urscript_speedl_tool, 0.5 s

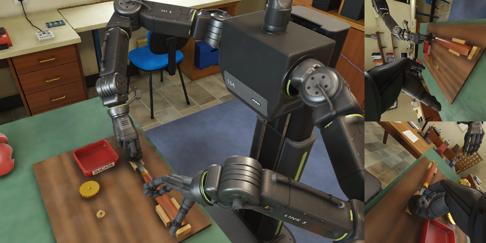R -144 661 690, -2 100 2, 47 2 -88, 20, tips 13 23 104, 20 57 105, 5 56 105, -8 36 47, -18 35 43. L -32 544 386, -58 76 -28, 43 0 -90, 81, tips 13 10 103, 18 -89 104, 3 -90 105, -11 -90 102, -24 -88 86. Base. Camera 723, 1 62 78, 100 -1 0

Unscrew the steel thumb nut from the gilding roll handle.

speedl(in_tool([-0.002, 0.003, 0.000, -0.01, 0.00, -1.29]), a=5) # right
rq_move(239) # right
set_thumb([0.000, 0.000, 0.000]) # right
set_index([0.000, -0.003, -0.002]) # right
set_middle([-0.002, -0.003, -0.002]) # right
set_ring([0.000, 0.000, 0.000]) # right
set_little([0.000, 0.000, 0.000]) # right
speedl(in_tool([0.000, 0.001, 0.001, 0.00, 0.00, 0.00]), a=5) # left
rq_move(0) # left
set_thumb([0.000, 0.000, 0.000]) # left
set_index([0.000, 0.000, 0.000]) # left
set_middle([0.000, 0.000, 0.000]) # left
set_ring([0.000, 0.000, 0.000]) # left
set_little([0.000, 0.000, 0.000]) # left
set_base([0.000, 0.000, 0.000])
